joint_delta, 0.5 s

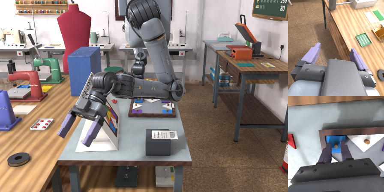R joints -13 74 -90 128 25 -61 -18, -5 -326 878, 0 -15 -99, -100 5 0, 30. L joints -24 -5 42 135 -1 -64 16, 306 563 1096, 49 59 -64, 77 -64 0, 94. Torso joints 596. Base. Camera 202 1301 1489, -14 -93 -34, -99 15 0

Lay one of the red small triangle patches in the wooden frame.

R500525502534504492494500 L500501499500501500499500
